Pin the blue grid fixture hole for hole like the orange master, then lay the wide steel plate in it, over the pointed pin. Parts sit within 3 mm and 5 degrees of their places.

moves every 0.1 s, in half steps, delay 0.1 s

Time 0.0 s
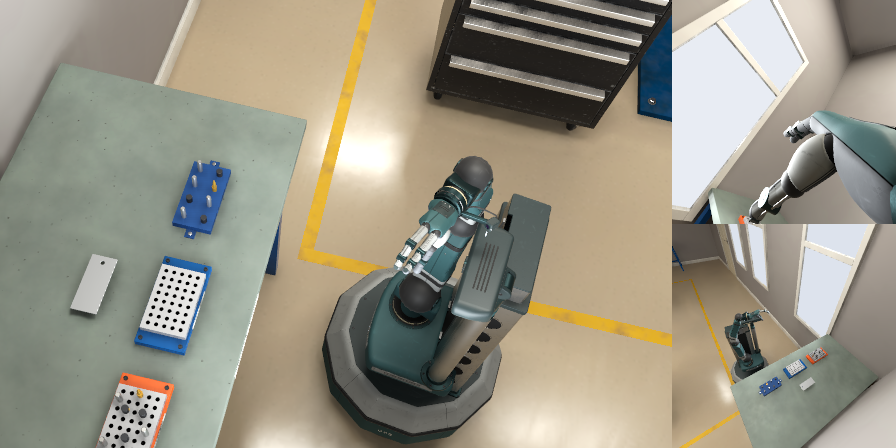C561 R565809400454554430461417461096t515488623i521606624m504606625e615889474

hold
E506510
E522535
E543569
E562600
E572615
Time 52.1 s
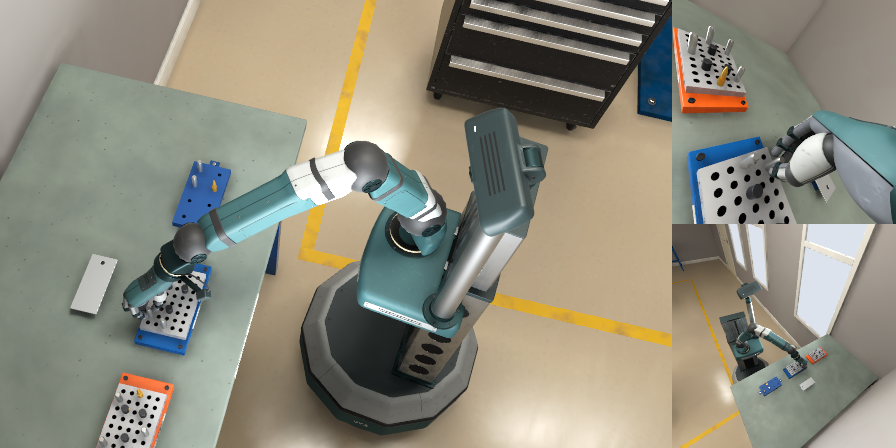C561 R438879402500600500407500462012t515533625i524560625m506561625e542802449

hold
R500498502
R500486502t500501500i499500500
R500474504
R503470518500502500500
R508474536500506500500
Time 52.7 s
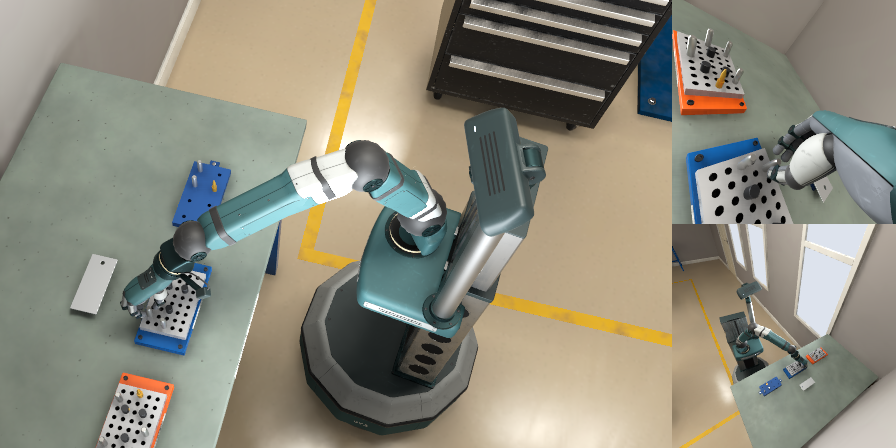C561 R438877402500600500407500462016t515531625i524563625m506563625e542801449

R513484563500510500500
R516494583500514500500
R518500597500516500500
R519502607500518498500
R521504611500518498500
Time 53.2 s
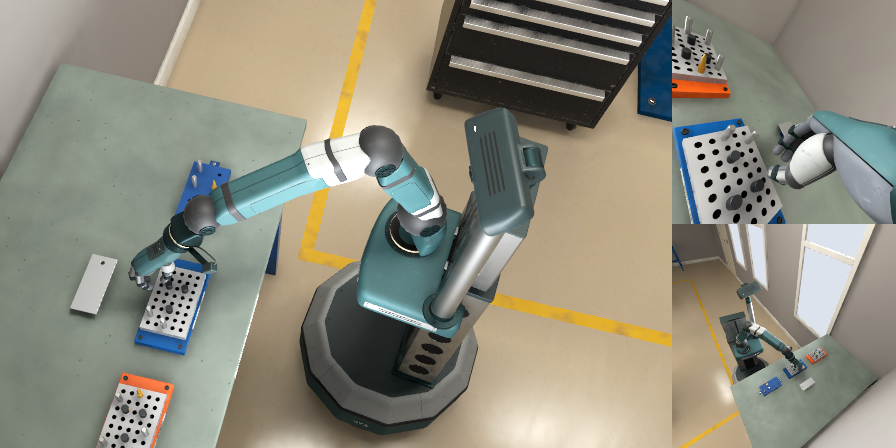C561 R441873419499600500404499471016t515532625i523563625m506563625e549796455

R519504613500520500500
R519504613502520500500
R519504615502520500500
R521504615502522498500
R521504615500522498500
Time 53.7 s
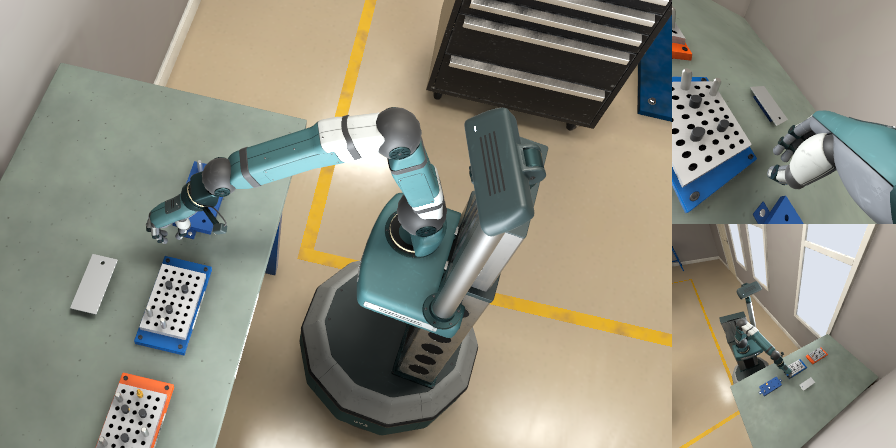C561 R446875446499600500401499489016t515532625i523563625m506563625e557792463

R521502613500522500500
R521504613500522500500
R519504609500522500500
R517508603502520500500
R514516585502516498500
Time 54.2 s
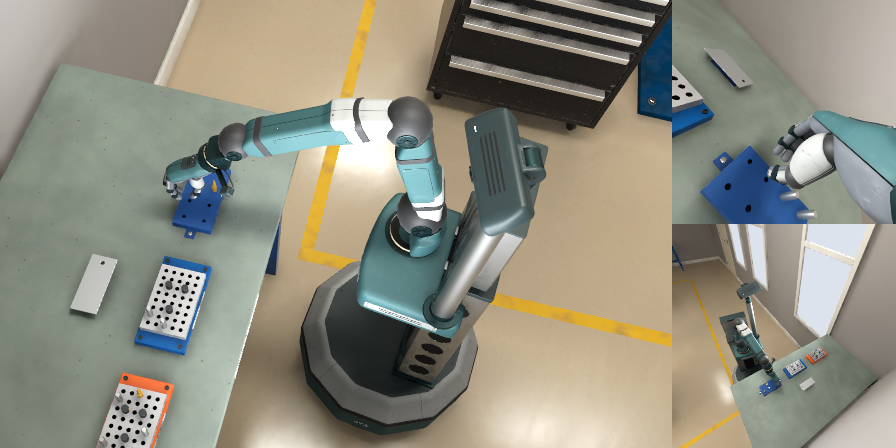C561 R451876474499600500400499509016t515532625i523563625m506563625e562791469

R511522563500512498500
R506528536500508500500
R503532518
R502526506
R500516502
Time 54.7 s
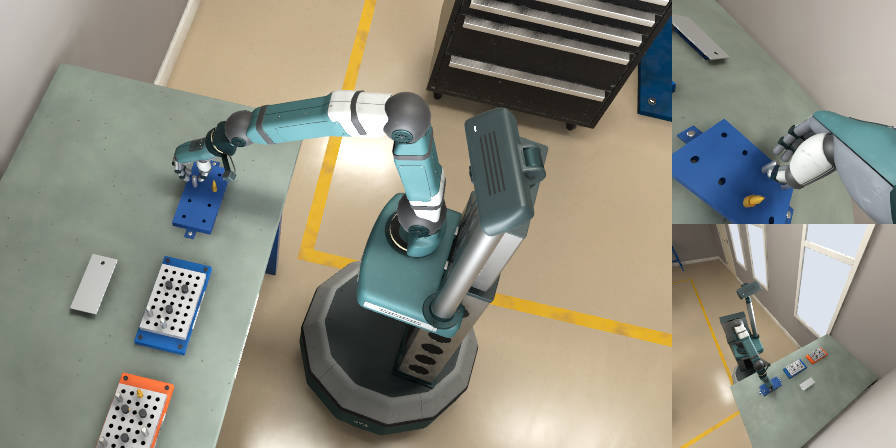C561 R453882487500600500402500519016t515532625i523563625m506563625e561791471

hold
hold
hold
Rt500506500i500495500m500496500
R502502500
Rt500506500i500494500m500495500
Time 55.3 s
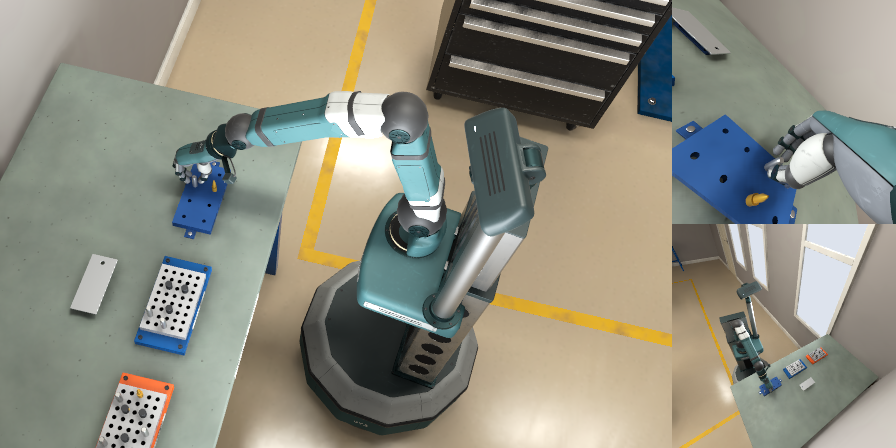C561 R453884487500600500402500518014t515533625i523562626m506562625e560791471

Rt500506499i500494499m500495500
Rt500501499i500494499m500495500
Rt500504498i500498499m500500499
Rt501509497i499498499m500499498
Rt501510497
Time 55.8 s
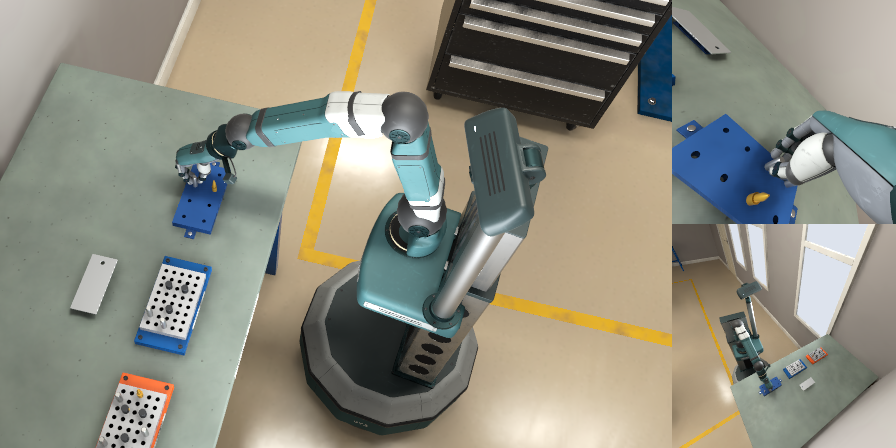C561 R454884487500600500402500518005t515536625i524555625m506556626e560791471

R500492500t501508498m500497499
R500480502i499496499
R500466494500498500500
R501458482500496500500
R502460458500490500500
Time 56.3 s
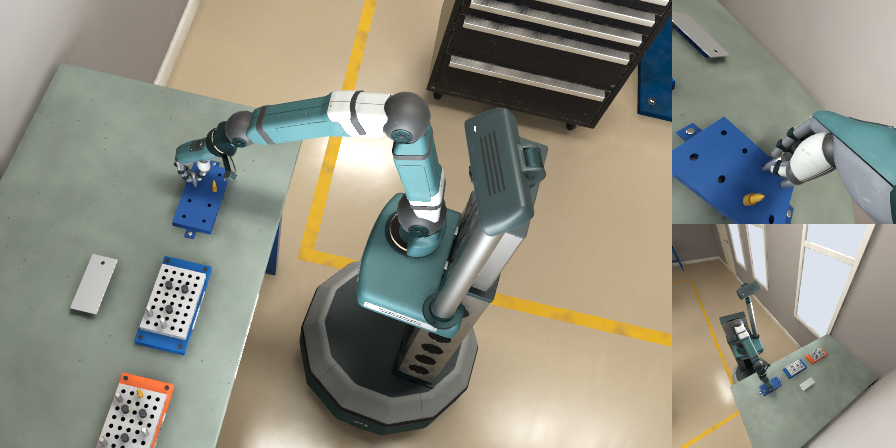C561 R454880487500600500402500518004t515538624i524556626m507558625e562791471

R503468432500486500500
R502476410500482500500
R503484396500478500500
R503488388500476500500
R505490384500476500500
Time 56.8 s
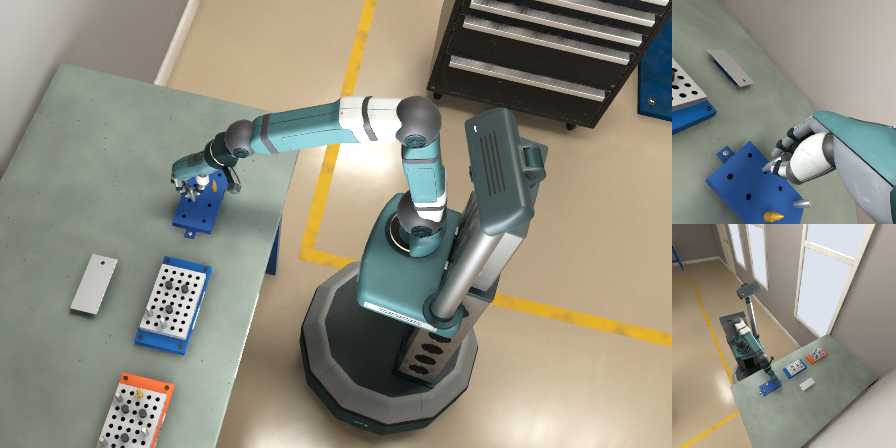C561 R454873469500600500400500505004t515538624i524556626m507558625e566790468

R505490382498476500500
R503492382498476500500
R503492382500476500500
R505492382500476500500
R505494380498476500500
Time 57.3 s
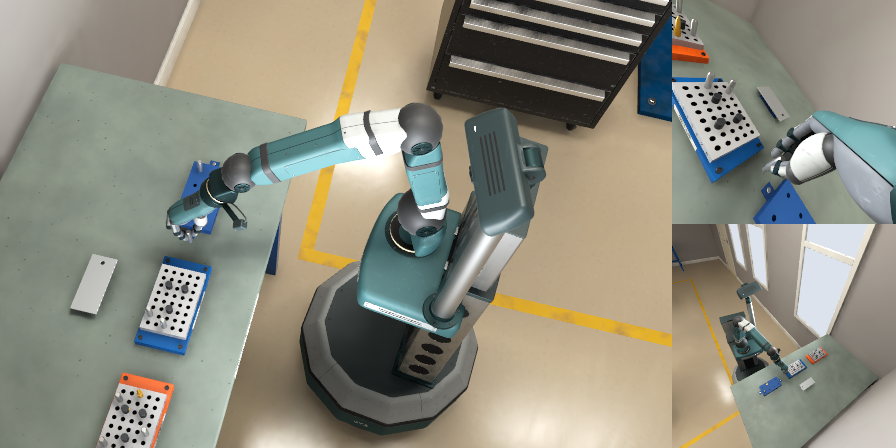C561 R456870441500600501401500483004t515538624i524556626m507558625e566790463

R505496382498478500500
R505502390498480500500
R506508402498482500500
R505518424500486500500
R502524450500492500500
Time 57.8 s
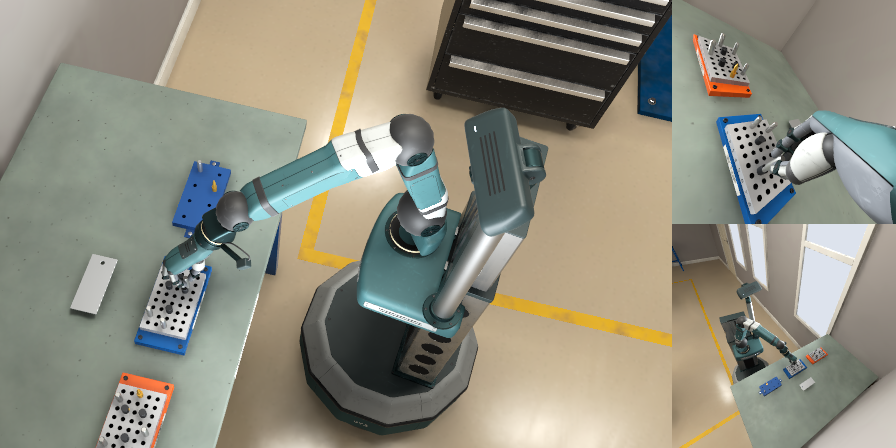C561 R457870414500600500407500464004t515538624i524556626m507558625e562791458

R501524474498496500500
R503518488
R502510496t502506498
hold
hold
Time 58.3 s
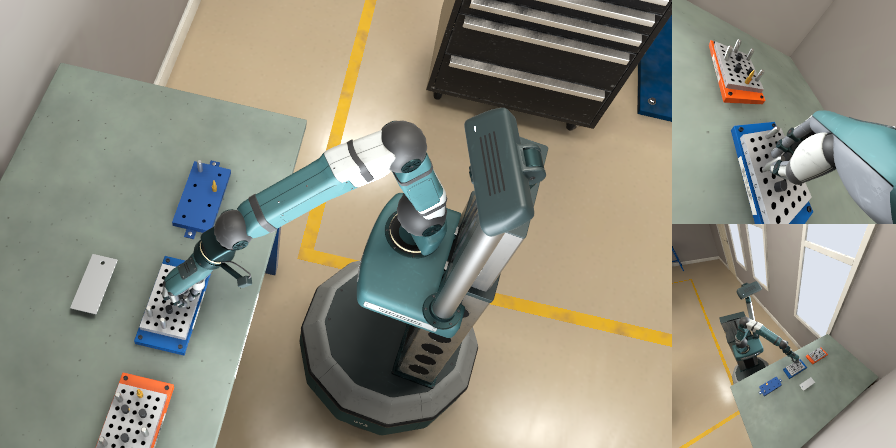C561 R457875407500600500408500461004t515538624i524556626m507558625e559793455

Ri499497499
Rt501505499m500498499
R500500500
R502502500i500497499
R502506498
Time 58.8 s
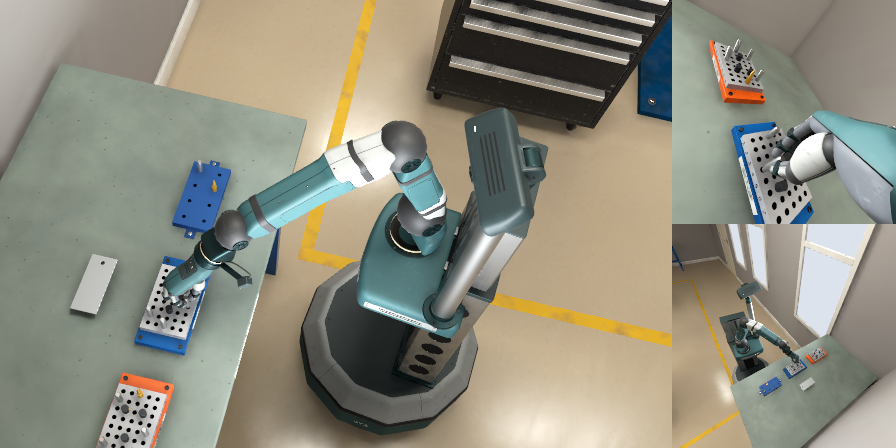C561 R457875407500600500408500461004t515538625i523556626m507557625e559793455

R500510500
R500514500
R500518502
R500516502
hold
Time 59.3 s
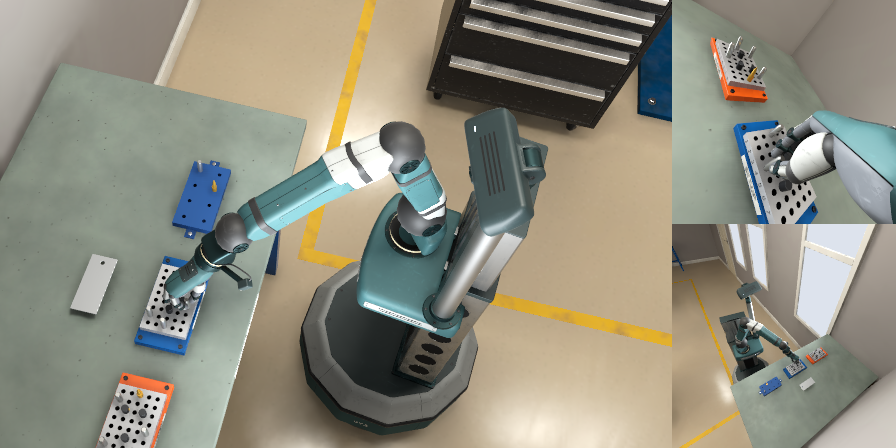C561 R458878407500600500408500461004t515538625i524556626m507558625e558793455

hold
hold
R500500500t501502499i500499499m500499499
Rt500501500i500499500m500499500
Rt500498500i500502500m500502500
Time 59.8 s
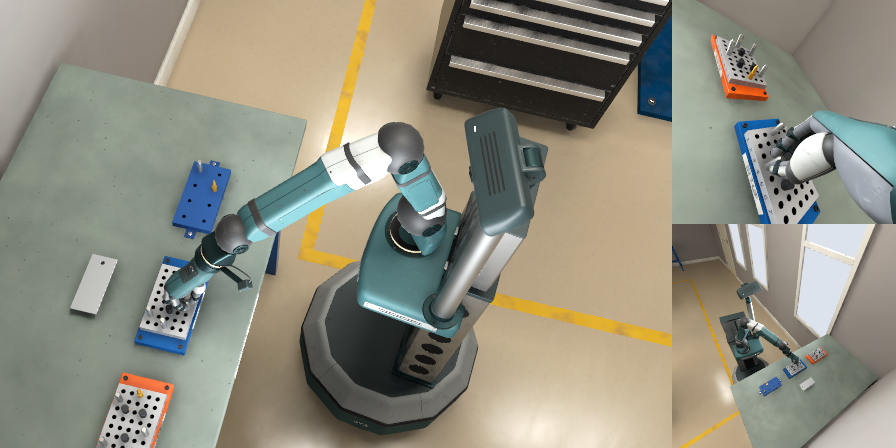C561 R457879407500600500408500461005t515537625i524556625m507558625e558793454

Rt500496500i500504500m500505500
Rt500494500i500507500m500506500
Ri500505500m500504500
Rt500497500m500501500
Ri499500500m500499500
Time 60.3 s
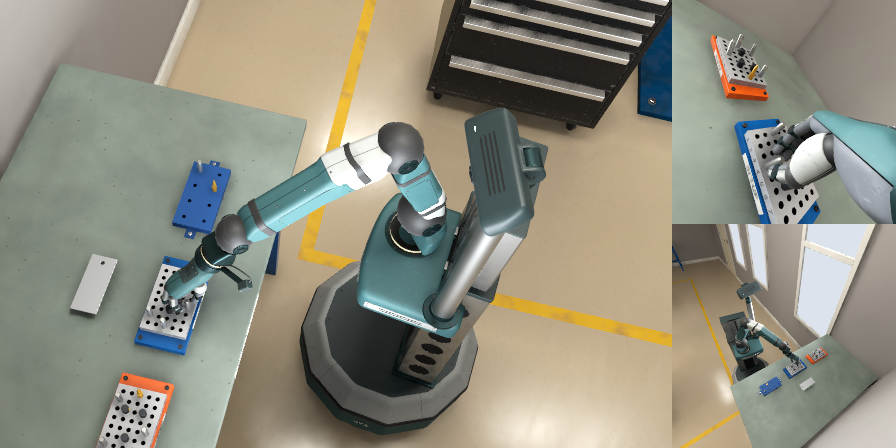C561 R457879407500600500408500461017t515531625i524563626m507563625e558793454

R500492500
R500480500
R500470510500502500500
R501468530500504500500
R500472556500510500500
R500482580500516500500
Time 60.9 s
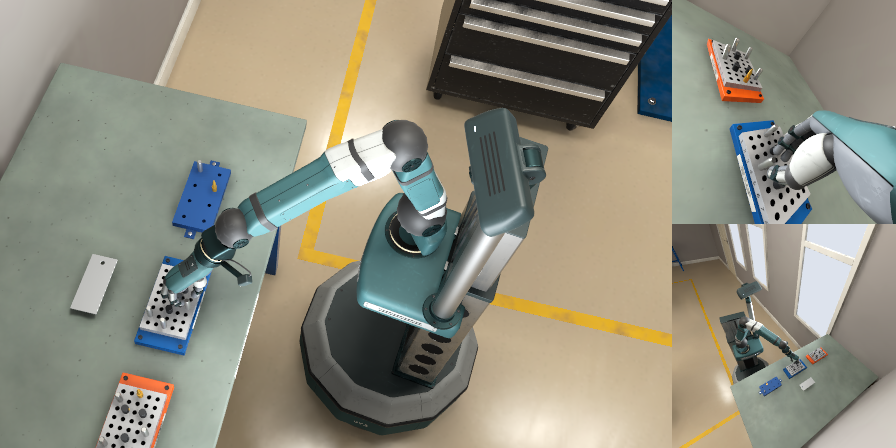C561 R457874410500600500408500462016t515531625i523562626m507562625e560792456

R498492598500520500500
R499500610500522500500
R499504616502522500500
R499506620502524500500
R497506620500524500500
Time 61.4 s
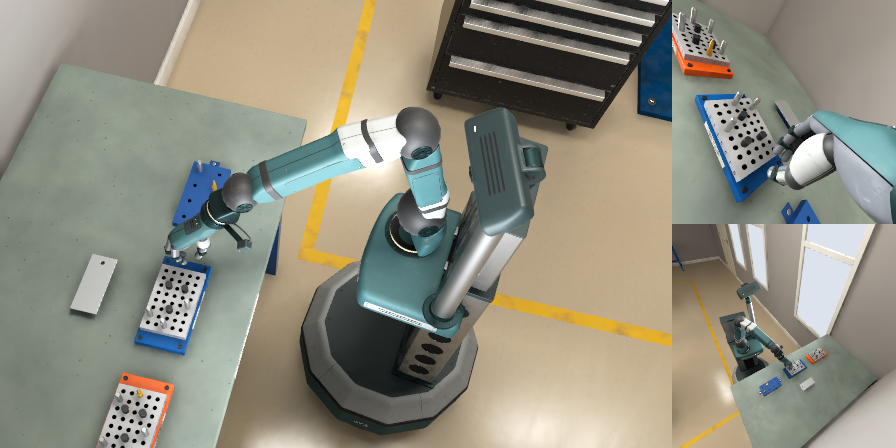C561 R457872434499600500402499478016t515531625i523562626m507562625e566790462

R497506620500526500500
R499508622502524498500
R499508622502524498500
R499508622502526500500
R499508622500526500500
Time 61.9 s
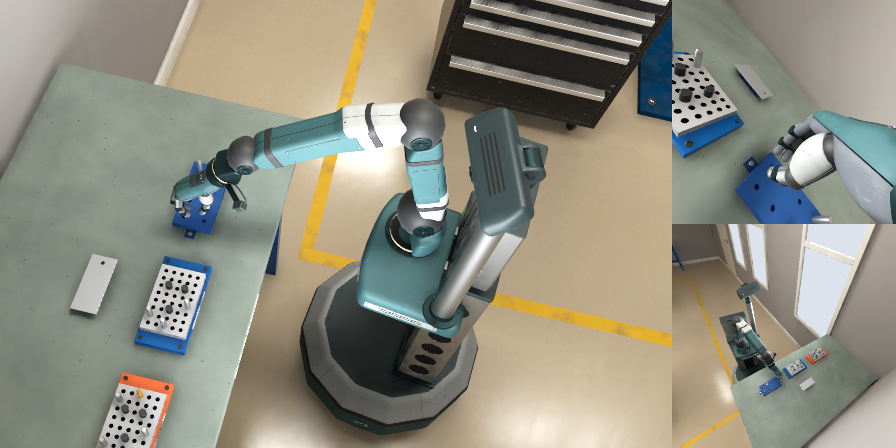C561 R456874463500600500400500500016t515531625i523562626m507562625e568789467

R499510620500524500500
R499512616502522500500
R500514602502520500500
R500518582500516500500
R500524556500510500500
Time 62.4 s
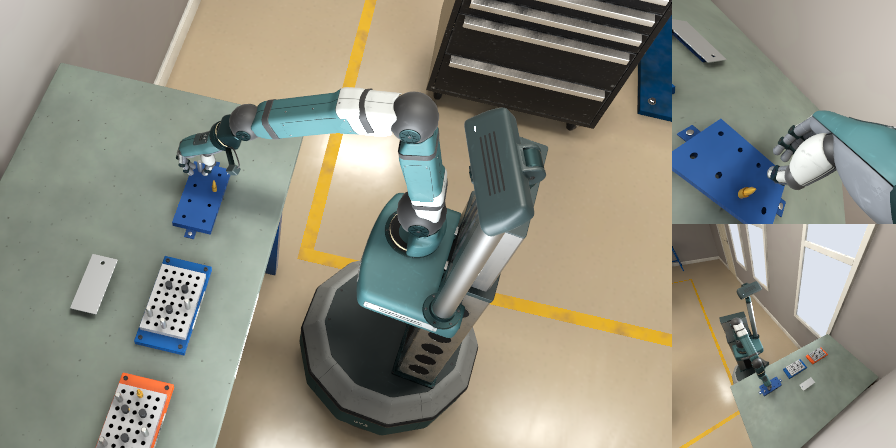C561 R456877490500600500402500521016t515531625i523562626m507562625e565790471

R501530532502506500500
R501530514
R502522506
R502512502
hold
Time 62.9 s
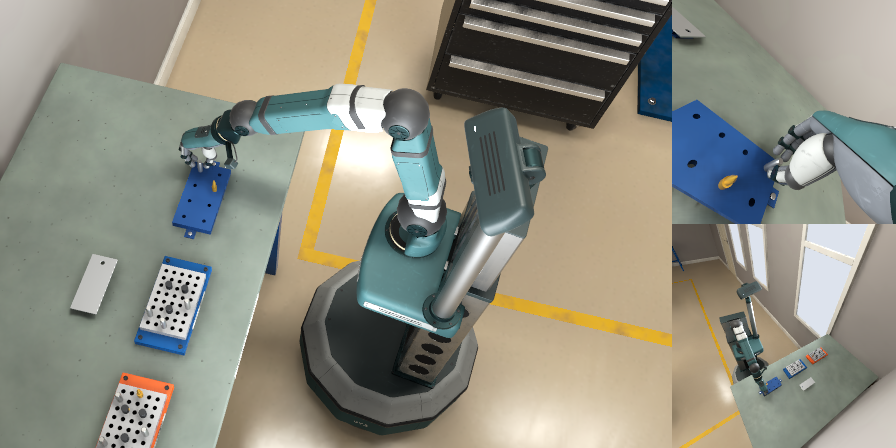C561 R456883498500600500404500526016t515531625i523562626m507562625e561791473

R500502500500500500500
hold
hold
Rt500506500i500494500m500495500
hold
Rt500506500i500494500m500495500
